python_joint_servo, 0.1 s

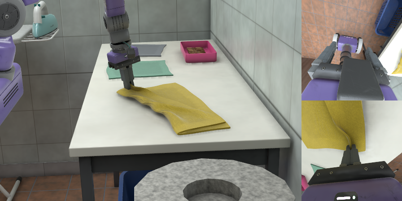R joints 50 42 13 100 -62 30 -20, 395 -478 809, 8 -13 -99, -51 84 -15, 4. L joints -38 38 -13 99 -12 54 35, 430 -13 1015, 0 0 -100, 0 -100 0, 94. Torso joints 242. Camera -1184 -518 1268, 95 -2 -31, -3 -100 -3
right.servo_j([0.868, 0.729, 0.235, 1.754, -1.080, 0.523, -0.357])
right.gripper.move(0.004)
left.servo_j([-0.666, 0.655, -0.233, 1.732, -0.211, 0.940, 0.608])
left.gripper.move(0.094)
torso.move(0.242)

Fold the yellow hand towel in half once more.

right.servo_j([0.863, 0.653, 0.242, 1.783, -1.041, 0.558, -0.339])
right.gripper.move(0.006)
